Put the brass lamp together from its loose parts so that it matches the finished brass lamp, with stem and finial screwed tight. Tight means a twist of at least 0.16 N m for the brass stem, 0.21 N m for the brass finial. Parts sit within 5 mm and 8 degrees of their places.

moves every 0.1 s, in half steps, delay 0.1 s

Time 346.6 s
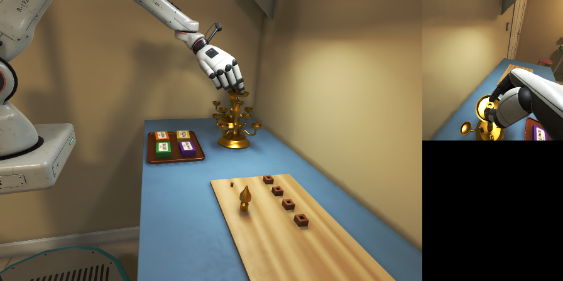C523 R527544479552583521541498409007t523546676i523585678m510564589r486561579l469559572e409454425

R497506497
R498506499
R498506499
R497506497
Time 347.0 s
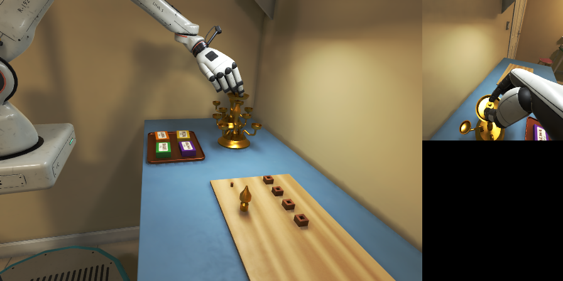C523 R527546479552583521541498409007t523546676i523585678m510564589r486561579l469559572e409454425

R497506497
R497506497
R497504497
hold
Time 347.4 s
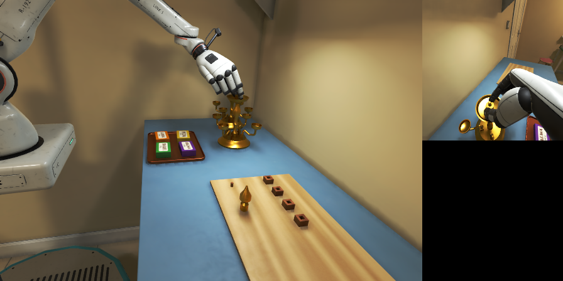C523 R527547479552583521541498409007t523546676i523585678m510564589r486561579l469559572e410454425

hold
Rt501508498i501492498
Rt499500500i500499500
R499500498t500499500i500501500
R499500498t500499500i500501500
Rt500498500i500502500
